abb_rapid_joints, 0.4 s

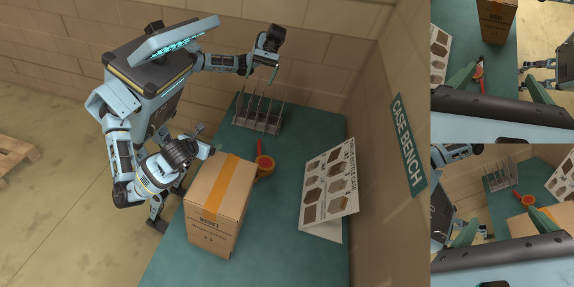R joints 69 38 -7 110 110 -98 -29, 438 -197 423, -1 87 -49, 100 0 -1, 100. L joints 94 40 -24 96 108 -110 -28, 470 217 477, 0 -67 -74, -100 0 1, 100. Torso joints 446. Base. Camera 753 -753 1070, -31 62 -72, 88 48 4
T_ROB_R: MoveAbsJ [69.0,37.9,-7.1,110.0,110.2,-98.4,-29.2], vmax, fine, tool0;
T_ROB_R: g_MoveTo 99.9;
T_ROB_L: MoveAbsJ [94.3,40.0,-24.4,96.2,108.5,-110.2,-28.0], vmax, fine, tool0;
T_ROB_L: g_MoveTo 100.1;
Set_torso [445.9];
Set_base [0.0,0.0,0.0];

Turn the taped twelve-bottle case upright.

Set_base [16.4,-71.3,1.4];
